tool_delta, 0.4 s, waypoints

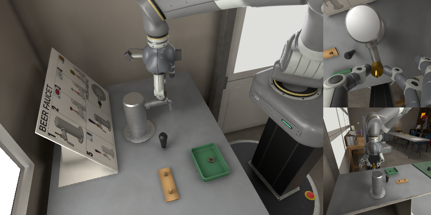R -28 499 588, 0 100 0, 7 0 100, 22, tips 0 -24 174, 30 94 176, 0 21 177, -30 95 176. Camera 678, -4 70 71, 100 6 0

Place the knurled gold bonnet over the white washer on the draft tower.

R500500501501500598485t500530486i500500500m500453472r500500500
